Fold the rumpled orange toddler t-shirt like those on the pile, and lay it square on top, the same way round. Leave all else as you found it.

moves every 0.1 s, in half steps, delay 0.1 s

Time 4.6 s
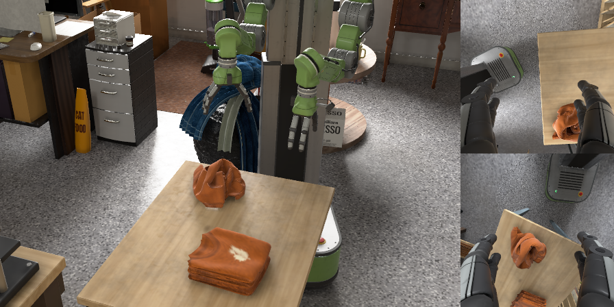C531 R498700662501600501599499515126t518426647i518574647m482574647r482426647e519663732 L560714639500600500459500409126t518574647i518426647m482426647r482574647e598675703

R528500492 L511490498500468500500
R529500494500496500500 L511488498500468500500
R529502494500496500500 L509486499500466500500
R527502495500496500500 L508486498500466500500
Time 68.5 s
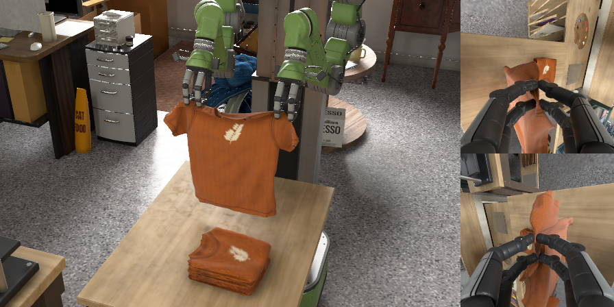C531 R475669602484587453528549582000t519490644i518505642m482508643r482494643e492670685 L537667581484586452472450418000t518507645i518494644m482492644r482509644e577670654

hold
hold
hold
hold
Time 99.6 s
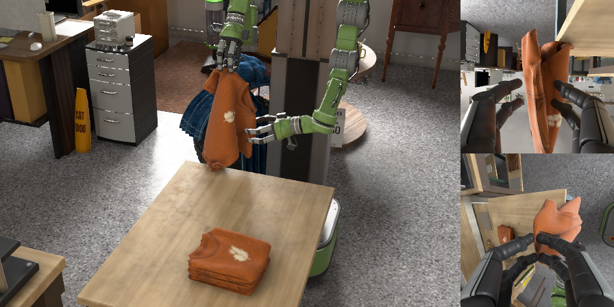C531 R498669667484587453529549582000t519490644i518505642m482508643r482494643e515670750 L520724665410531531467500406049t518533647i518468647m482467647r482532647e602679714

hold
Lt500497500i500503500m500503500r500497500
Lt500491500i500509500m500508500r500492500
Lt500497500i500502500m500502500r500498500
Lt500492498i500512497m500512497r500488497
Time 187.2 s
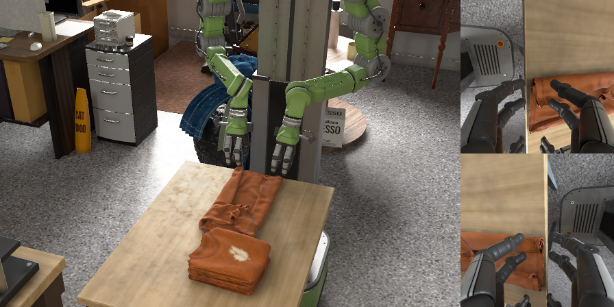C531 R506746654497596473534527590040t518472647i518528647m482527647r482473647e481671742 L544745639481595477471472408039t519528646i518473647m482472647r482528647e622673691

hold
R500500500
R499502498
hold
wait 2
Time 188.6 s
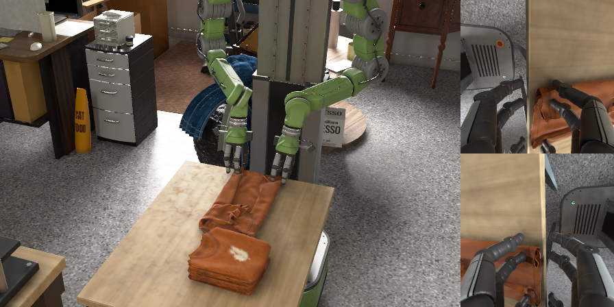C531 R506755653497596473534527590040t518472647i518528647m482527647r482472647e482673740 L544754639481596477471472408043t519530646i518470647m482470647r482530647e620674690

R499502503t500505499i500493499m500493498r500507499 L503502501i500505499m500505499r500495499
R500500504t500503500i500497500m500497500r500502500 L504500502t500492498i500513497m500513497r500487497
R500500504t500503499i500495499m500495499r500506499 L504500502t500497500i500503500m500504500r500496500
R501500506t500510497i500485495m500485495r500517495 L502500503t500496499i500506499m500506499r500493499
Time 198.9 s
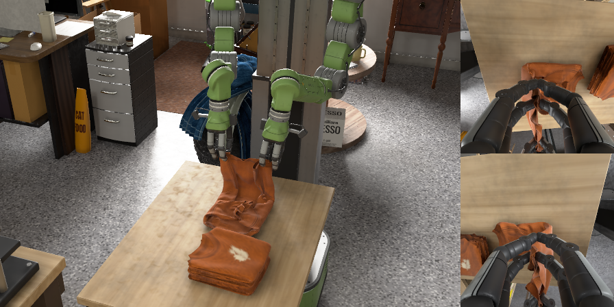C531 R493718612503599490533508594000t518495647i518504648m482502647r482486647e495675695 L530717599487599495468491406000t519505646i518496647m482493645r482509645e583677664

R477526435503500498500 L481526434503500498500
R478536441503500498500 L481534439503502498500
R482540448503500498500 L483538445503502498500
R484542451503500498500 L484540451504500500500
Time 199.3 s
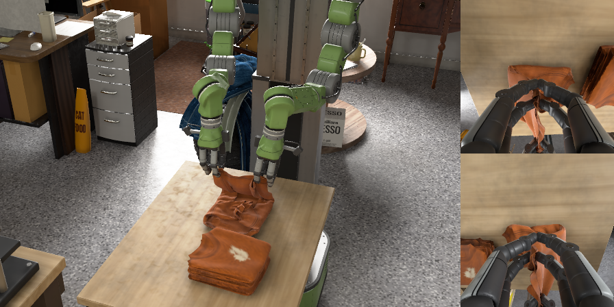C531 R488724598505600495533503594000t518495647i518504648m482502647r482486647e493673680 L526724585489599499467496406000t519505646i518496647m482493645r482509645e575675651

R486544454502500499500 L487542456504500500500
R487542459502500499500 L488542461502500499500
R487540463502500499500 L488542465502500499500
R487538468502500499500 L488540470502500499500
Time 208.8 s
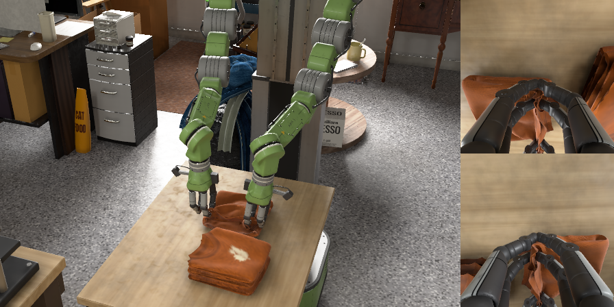C531 R482745580508600501533496594000t518495647i518504648m482502647r482486647e488664654 L520745566492599506467503406000t519505646i518496647m482493645r482509644e563665628

R496512498 L504510495
R496510498t500527483m500464473r500539476 L500508496
R496506493t500519489i500471481m500474482r500531484 L496506493t499481489i500529481m500523487r500476487
R497502490t500508496i500488493m500490494r500519494 L495502489t499493496i500511493m500510496r500489497
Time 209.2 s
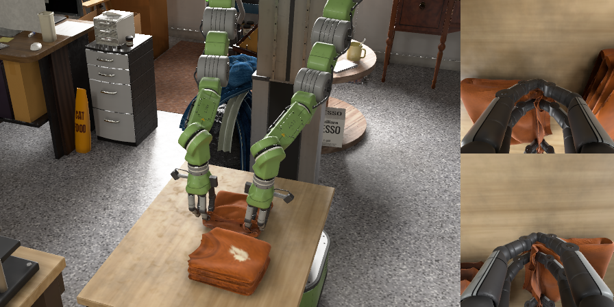C531 R481748579508600501533496594000t518495647i518504648m482502647r482486647e487663652 L520748565492599506467503406000t519505646i518496647m482493645r482509644e562664626

R496498486t500493499i500507498m500509499r500502499 L497498488t500509500i500491499m500493502r500505502
R497496488t500498500i500503499m500505500r500506500 L496496486t500504500i500494499m500497502r500501502
R496492486t500493500i500508500m500509500r500499500 L495494484t500508500i500490500m500492501r500507501
R496492486t500497500i500505501r500499500 L494492483t500503500i500495500m500496500r500503500
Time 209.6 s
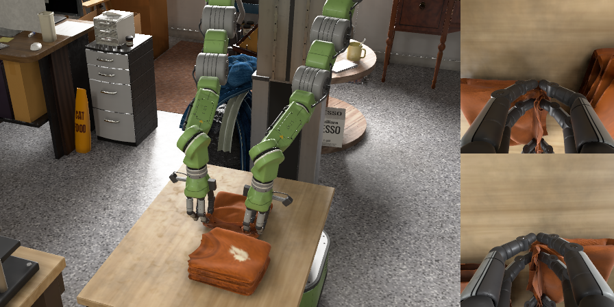C531 R480748576508600501533496594000t518491646i518507646m482508646r482489647e486659647 L519748562492599506467503406003t518511646i518492646m482489646r482511646e560660622

R495486484t500492500i500509500m500512499r500493499 L495486484t500507500i500491500m500492500r500507500
R496480486t500489500i500512500m500512500r500488500 L494480487t500511500i500488500m500489500r500511500
R495472489t500484500i500516500m500514500r500484500 L497472490t500515500i500484500m500485500r500515500
R497466495t500487500i500514500m500511500r500486500 L498464492t500512500m500488500r500512500
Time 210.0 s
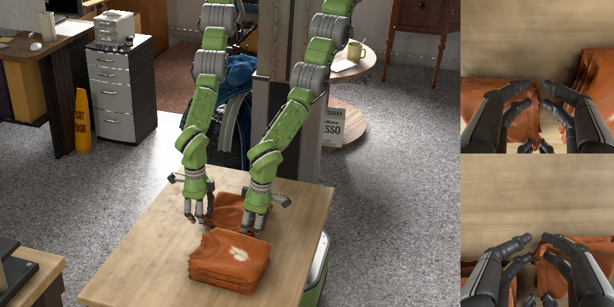C531 R479746572508600501533496594018t518482647i518517646m482520646r482483646e486655643 L518746558492599507467503406021t518519646i518482646m482481647r482519647e558656618

R500458504t500492500 L501456502i500492500
R503450512 L503448510
R505446520 L508446521
R508446525 L509446527
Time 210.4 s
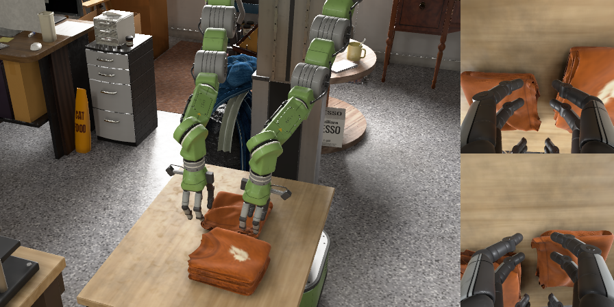C531 R479740571508600501533496594044t518470647i518530647m482530646r482470647e486657646 L517739557492599506467503406045t518531646i518470646m482470647r482530647e560658620

R511454526 L509456527
R509462523 L509466523
R506478513 L506482513
hold
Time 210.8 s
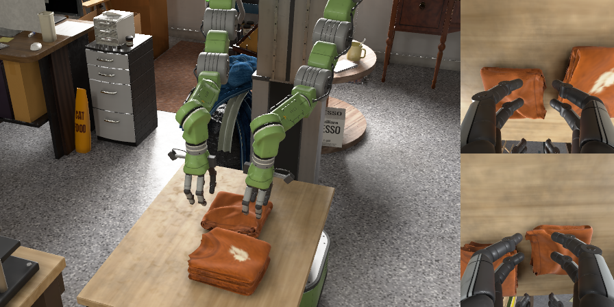C531 R481729576508600501533497594046t518469647i518531647m482531646r482469647e487661653 L519728562491599506467502406046t518531646i518469646m482469647r482531647e563662626

L501498502
hold
hold
hold
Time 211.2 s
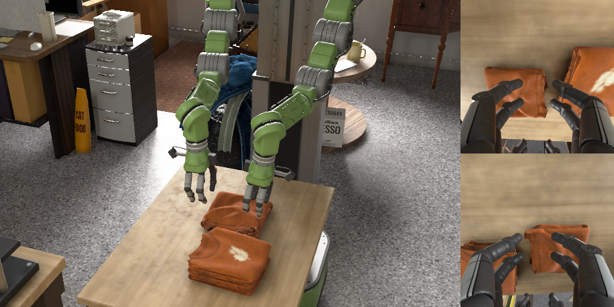C531 R481728576508600501533496594046t518469647i518531647m482531646r482469647e487661653 L520728562492599506467503406046t518531646i518469646m482469647r482531647e563662627

hold
R500496504 L500498504
L500496504
hold
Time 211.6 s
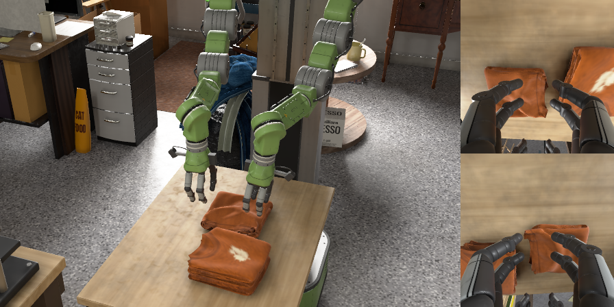C531 R481728577508600501533496594046t518469647i518531647m482531646r482469647e487661653 L520727563492599506467503406046t518531646i518469646m482469647r482531647e563662627

hold
L502500503
hold
hold
Re500504496 L501496502e499506494
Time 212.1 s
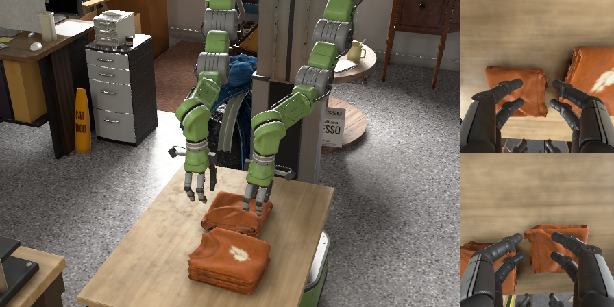C531 R481727577508600501533496594046t518469647i518531647m482531646r482469647e487661653 L520727563492599506467503406046t518531646i518469646m482469647r482531647e563663627

Le499512494
R502498503e500516496 Le500516496
R502496503e500518496 Le497518495
Re499522494 Le497524495
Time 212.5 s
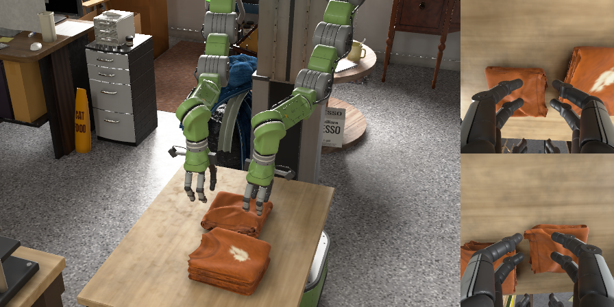C531 R481727577508600501533496594046t518469647i518531647m482531646r482469647e487663653 L519727563492599506467503406046t518531646i518469646m482469647r482531647e563665627

Re498526492 Le499526494
Re499526491 Le498526492
Re499524491 Le498524492
Re499520491 Le497522490
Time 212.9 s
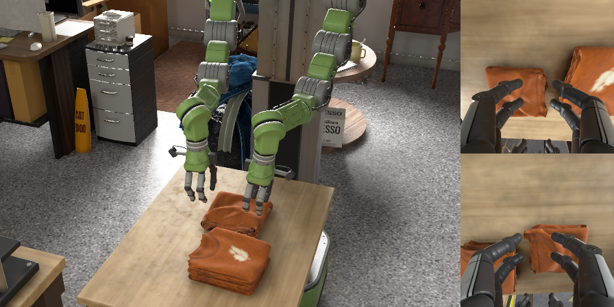C531 R481727577508600501533496594046t518469647i518531647m482531646r482469647e487669653 L520727563492599506467503406046t518531646i518469646m482469647r482531647e563671627

Re497518490 Le498520492
Re497516490 Le498516492
Re497514490 Le498514492
Re499512491 Le498512492
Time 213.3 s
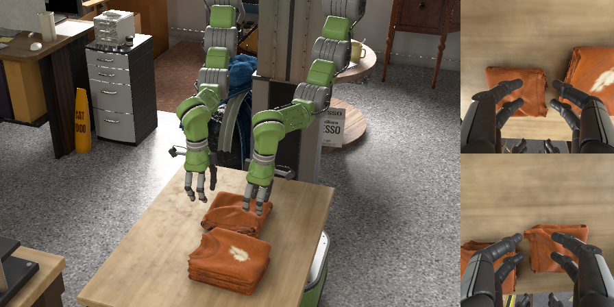C531 R481727577508600501533496594046t518469647i518531647m482531646r482469647e487674653 L520727563492599506467503406046t518531646i518469646m482469647r482531647e563676626

Re499510491 Le498510492
Re499508491 Le499506494
Re500504493 Le499506494
Re500504493 Le499504494
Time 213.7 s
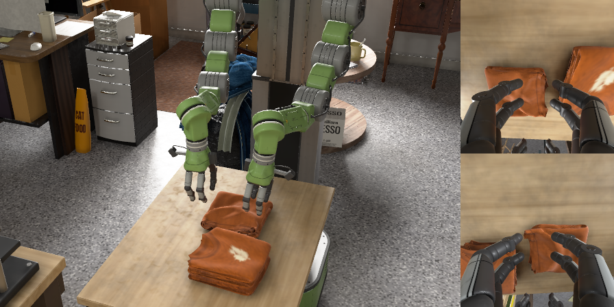C531 R481727577508600501533496594046t518469647i518531647m482531646r482469647e487677652 L519727563491599506467503406046t518531646i518469646m482469647r482531647e562679626

Re500504493 Le499504494
Re500502493 Le499502494
Re499500494 Le499502494
Re499500494 Le499500494
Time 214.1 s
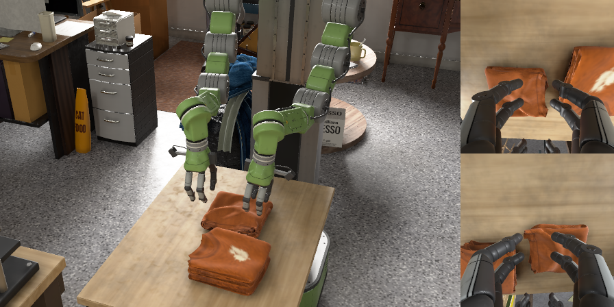C531 R481727577508600501533496594046t518469647i518531647m482531646r482469647e487678652 L520727563492599506467503406046t518531646i518469646m482469647r482531647e562680626

Re499508494 Le497508495
hold
hold
hold
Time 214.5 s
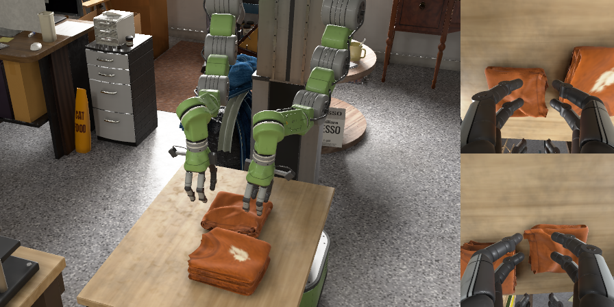C531 R481727577508600501533496594046t518469647i518531647m482531646r482469647e487679652 L520727563492599506467503406046t518531646i518469646m482469647r482531647e562682625

hold
hold
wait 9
R509494506496502498500t500497500i500503500m500503500r500497500 L516496511497496499500
R518488515492504495500 L532494522495490499500
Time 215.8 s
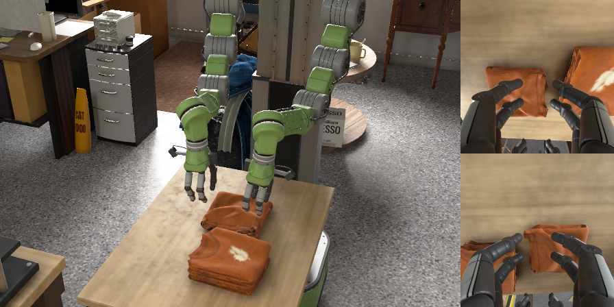C531 R481727577508600501533496594046t518469647i518531647m482531646r482469647e487679652 L520727563492599506467503406046t518531646i518469646m482469647r482531647e562681625

R528482523490506492500t500492500i500508500m500508500r500492500 L553496538493486497500
R534478526488508491500t500498500i500503500m500503500r500497500 L567496548492482498500r500501500
R537476526487508489500t500494500i500507500m500507500r500494500 L575498550491478496500
R540476527487508489500t500498500i500503500m500503500r500497500 L576498547491478496500
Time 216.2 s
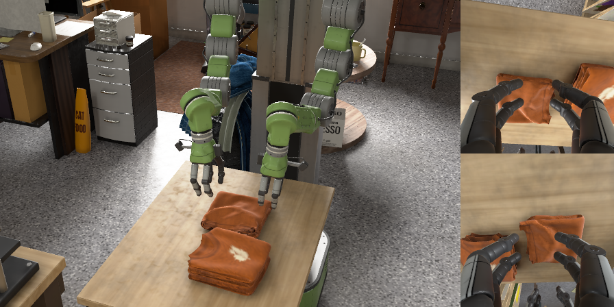C531 R487723581513599492537502593057t518463647i518536647m482536646r482464647e489683658 L531726571493600499478497402046t518531646i518469646m482469647r482531647e569688635

R539480525487508489500t500492500i500508500m500508500r500492500 L574500544491480496500
R538482524487508489500t500498500i500502500m500502500r500497500 L574502544491480496500
R536482525486508488500t500494500i500507500m500507500r500493500 L573500547492478495500
R536480528486508488500t500498500i500503500m500503500r500497500 L574496549492478495500t500501500m500499500
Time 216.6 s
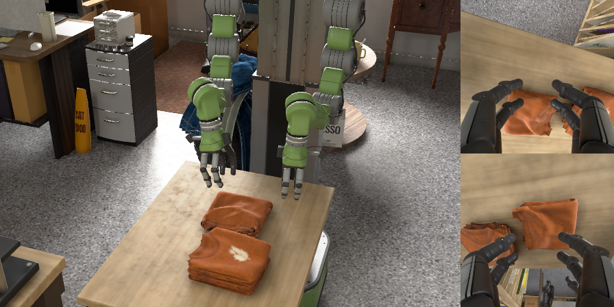C531 R496719585520596481543508590068t518458647i518542647m482542646r482458647e491689667 L547726580495599491493490401046t518531646i518469646m482469647r482531647e578694649

R535478530487508489500t500492500i500508500m500508500r500492500 L571496548491478496500
R535478530487508489500t500498500i500502500m500502500r500498500 L572496545490478495500
R537480529486508488500t500493500i500507500m500507500r500493500 L571498543490480495500
R538480528486508488500t500498500i500503500m500503500r500497500 L569498540491480496500
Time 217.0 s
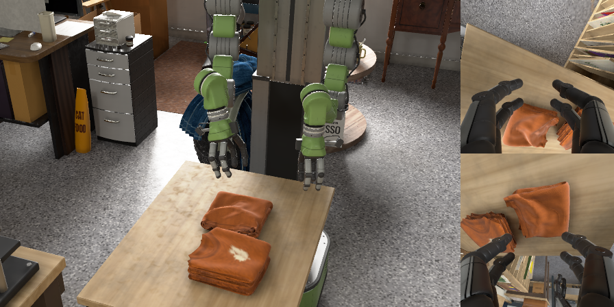C531 R503715591526592470550514586080t518452647i518548647m482548647r482452647e493693676 L562725589500599483509483402047t518532646i518469646m482468647r482531647e585697664

R540478527487508489500t500493500i500508500m500508500r500492500 L567498541491478496500
R537478526487508489500t500499500i500502500m500502500r500498500 L565496542492478495500i500499500r500501500
R530482522488508491500t500494500i500506500m500506500r500494500 L556496538492482495500
R521486515491506494500t500489500i500510500m500510500r500490500 L541496529495488496500
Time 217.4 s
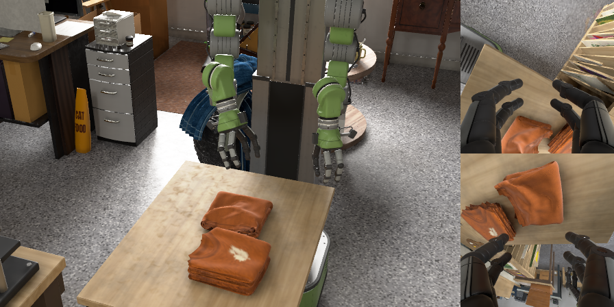C531 R511710596530586459556519581091t518447647i518554647m482554647r482446647e494697686 L576724598505597477523476406047t518532646i518469646m482468647r482532647e590698678

R511492507495502496500t500486500i500515500m500515500r500485500 L521498515496494498500
R505498504t500484500i500516500m500516500r500484500 L508500505
Rt500489499
Rt500495500
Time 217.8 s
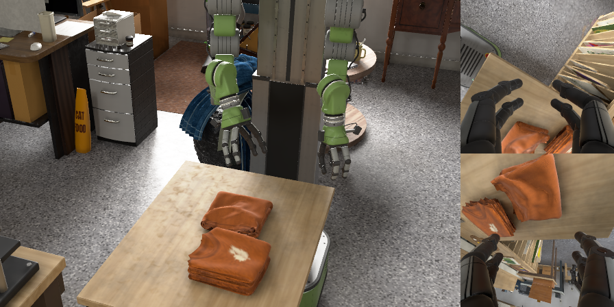C531 R513709597531584456558520579126t518428647i518572647m482572647r482428647e495698690 L580724600507596475527474407047t518532646i518468646m482468647r482532647e591698684

Rt500499500i500501500
hold
hold
R500500500
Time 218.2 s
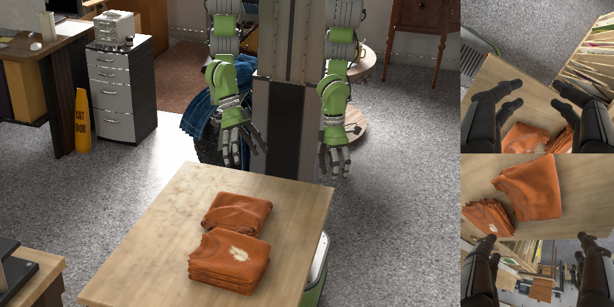C531 R513709597531584456558520579126t518426647i518574647m482574647r482426647e495698690 L580724600507597475526474407047t518532646i518468646m482468647r482532647e591698683

hold
hold
hold
R499500503 L499500503e501506497
R499508503 L499508503e501514497
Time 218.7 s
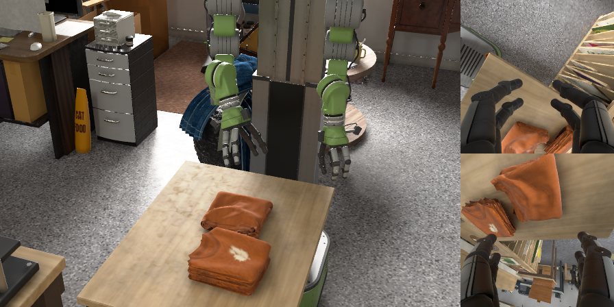C531 R513709597531584456558520579126t518426647i518574647m482574647r482426647e495698689 L580724600507597475526474407047t518532646i518468646m482468647r482532647e591698683

R499524503e500524500 L501524502e500530496
R501536502e500534500 L501536502e499538498
R501536502e500538500 L501536502e499538498
R501522502e499524498 L499524503e499524498
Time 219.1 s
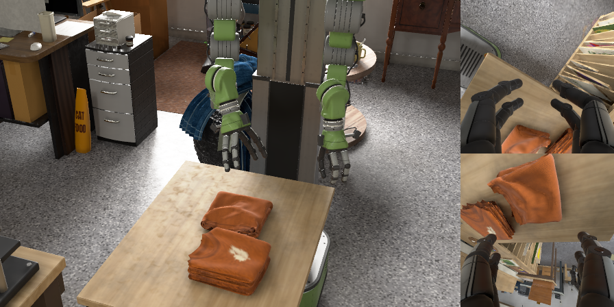C531 R513714597531584456558520579126t518426647i518574647m482574647r482426647e495702690 L580729600507596475526474407047t518532646i518468646m482468647r482532647e591703683

R499508503e500510500 L499510503e499510498
hold
hold
hold
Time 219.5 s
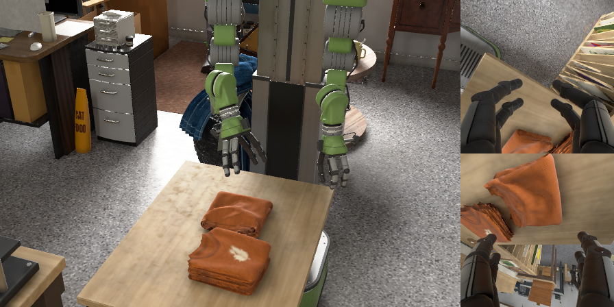C531 R513717597531584456558520579126t518426647i518574647m482574647r482426647e495706690 L580732600507597475526474407047t518532646i518468646m482468647r482532647e591707683

hold
B500500498
B500500490
B499500477
B499500463
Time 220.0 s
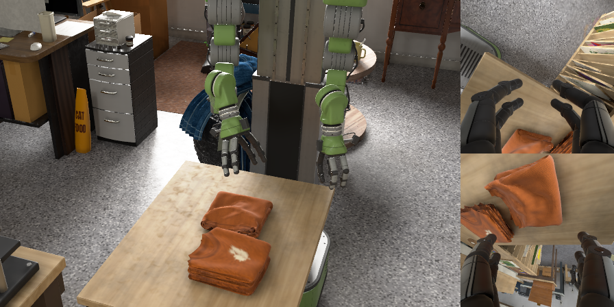C531 R512717597531584456559520579126t518426647i518574647m482574647r482426647e495706690 L579732600507597475525474407047t518532646i518468646m482468647r482532647e591707682

B499500450
B499501439
B498501431
B498501426
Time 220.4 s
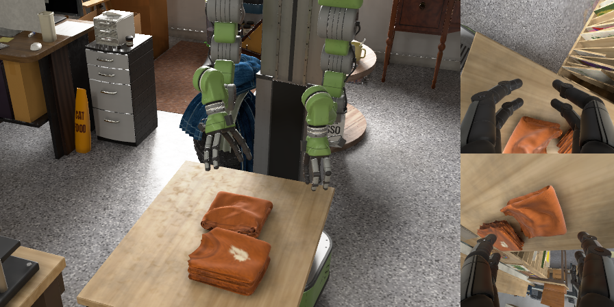C531 R497717604525584452569520570126t518426647i518574647m482574647r482426647e493706698 L564732597503597474512474404047t518532646i518468646m482468647r482532647e587707677

B498500423
B498500423
B498501425
B499501431
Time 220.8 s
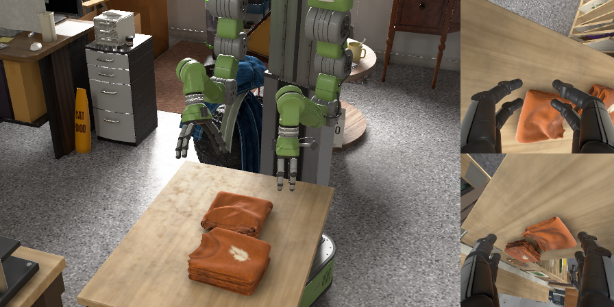C531 R476717618513584448582520553126t518426647i518574647m482574647r482426647e493706711 L540732597498597474491474404047t518532646i518468646m482468647r482532647e580707670

B499500438
B499500449
B499501461
B499500474
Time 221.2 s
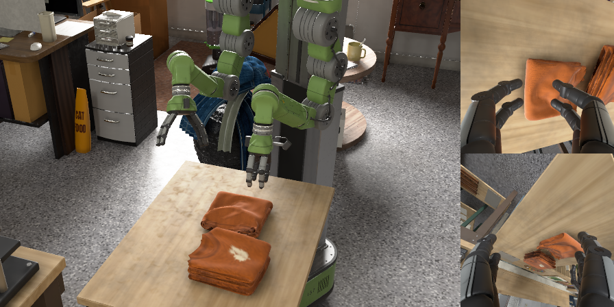C531 R463717632505584446590520539126t518426647i518574647m482574647r482426647e495706722 L522732600493597475475474407047t518532646i518468646m482468647r482532647e573707666

B500500488
hold
hold
hold
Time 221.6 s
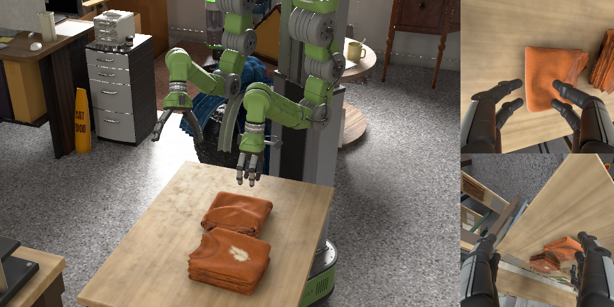C531 R458717638501584446592520533126t518426647i518574647m482574647r482426647e496706724 L515732603492597475469474408047t518532646i518468646m482468647r482532647e571707664

hold
hold
L500502504497500502500
L501508506492500502500
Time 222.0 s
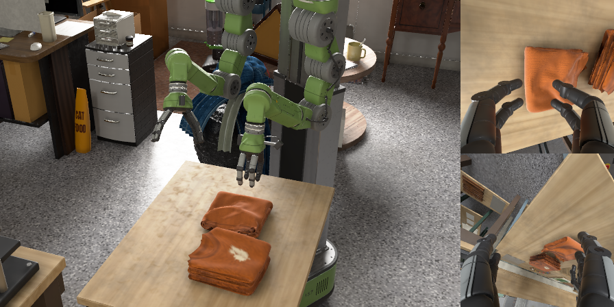C531 R458717637501584446592520533126t518426647i518574647m482574647r482426647e496706724 L516732602492597475469474408047t518532646i518468646m482468647r482532647e571707664

L501516509488500503500
L499524510483500506500
L498530513477500509500
L499534514473502509500
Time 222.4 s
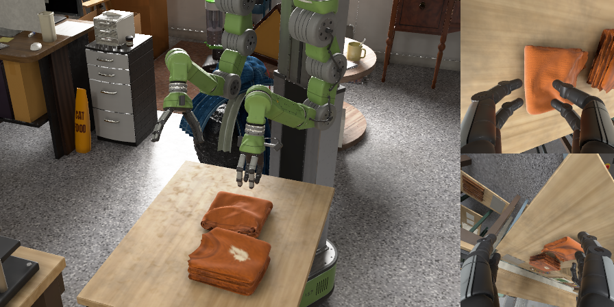C531 R458717637501584446592520533126t518426647i518574647m482574647r482426647e496706724 L515735603490594468470466411048t518532646i518468646m482468647r482532647e577707668

L498538515471502510500
L498540515473502509500
L498536513477500509500
L500528507484500508500
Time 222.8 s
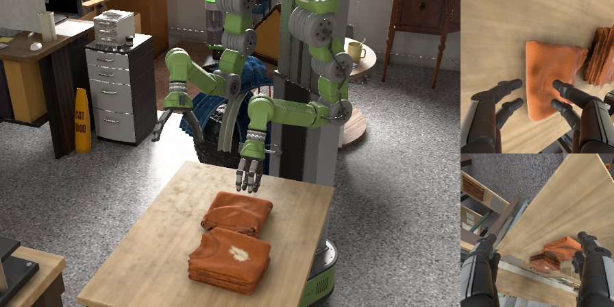C531 R458717637501584446592520533126t518426647i518574647m482574647r482426647e496706724 L514743606484585451472448419048t518532646i518468646m482468647r482532647e591705672

L500520504
L501512502497502502500t500497500i500502500m500503500r500497500
L500508500i500504499m500505499r500495499
L499508498t500491498i500514497m500514497r500486497
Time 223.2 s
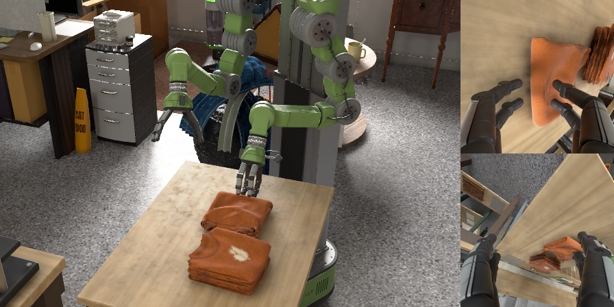C531 R458717637501584446592520533126t518426647i518574647m482574647r482426647e496706724 L514747606481581444474441424047t518531646i518468646m482469647r482532647e597704671

L498506497t500496500i500503500m500504500r500497500
L499504494t500496500i500502501m500503501r500497501
L500504496t500498501i500501502m500501502r500499502
L500506496t500496501i500503501m500504501r500496501
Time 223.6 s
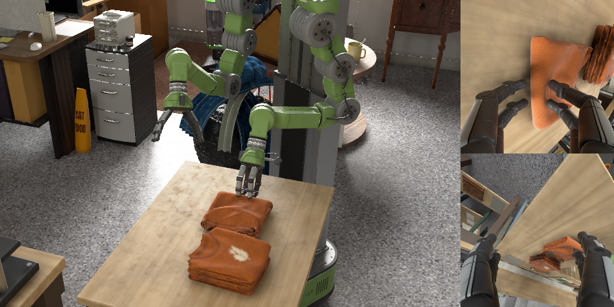C531 R458717637501584446592520533126t518426647i518574647m482574647r482426647e496706724 L514749605481581444474441424034t518525646i518475646m482476646r482524646e596704672

L500506496t500496500i500504500m500505500r500495500
L501504495t500495500i500505500m500506500r500494500
L500504493t500495500i500504500m500506500r500494500
L499504491t500495500i500506500m500506500r500495500
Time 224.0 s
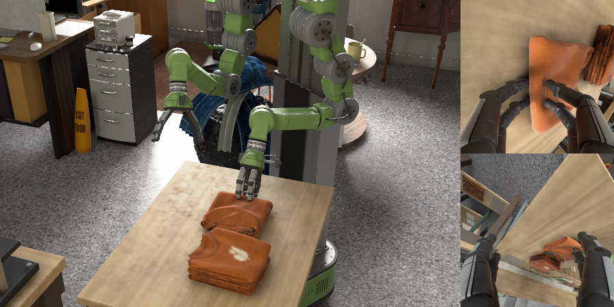C531 R458717637501584446592520533126t518426647i518574647m482574647r482426647e496706724 L514750604481581444473441424024t518520646i518480646m482481647r482519647e595704672

L499506494t500495500m500506500r500494500
L500506496t500495500i500504501r500495500
Li500504501
L499500498t500494498i500508498m500510496r500490496
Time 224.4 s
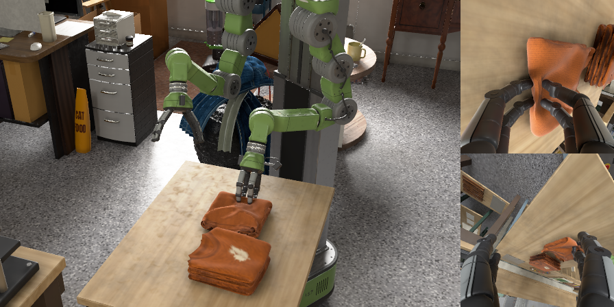C531 R458717637501584446592520533126t518426647i518574647m482574647r482426647e496706724 L513751603481581444473441424010t518513647i518487646m482488647r482513647e594705673

Lt500485493i500520490m500523489r500477489
L500500500t500477487i500531480m500534479r500467479
Lt500476486i500531479m500535477r500465477
Li500531480
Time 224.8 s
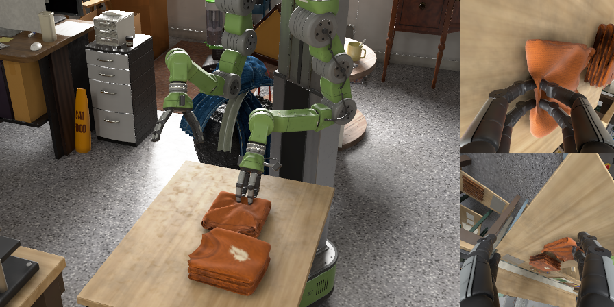C531 R458717637501584446592520533126t518426647i518574647m482574647r482426647e496706724 L513751602481581444473441424000t519508645i518492644m482492645r482509646e593705673

L500500500t500477487
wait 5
L500500500
hold
hold
L500500500
hold
hold
hold
hold
L499488498
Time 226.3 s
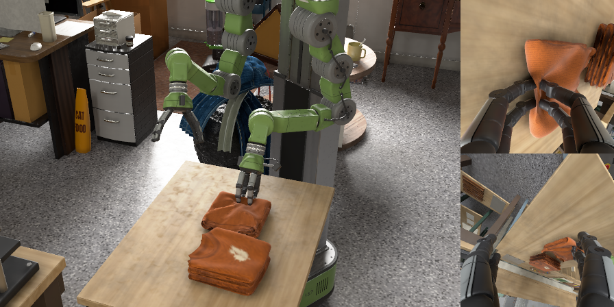C531 R458717637501584446592520533126t518426647i518574647m482574647r482426647e496706724 L513752602481581444473441424000t519508645i518492644m482493645r482509646e593705673

L499476494
L498470492502500499500
L497468490
L495464489
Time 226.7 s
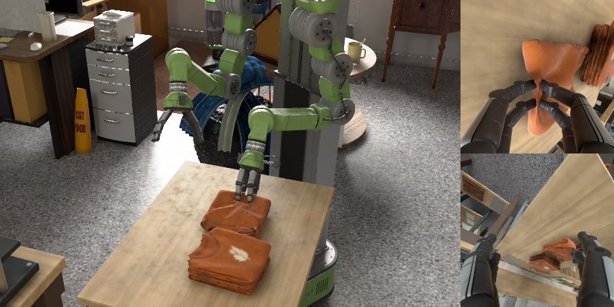C531 R458717637501584446592520533126t518426647i518574647m482574647r482426647e496706724 L513748601481581445473441423000t519508645i518492644m482493645r482509646e592705673

L495462489502500499500
L495460484
L495460480502498499500
L494458478502498499500
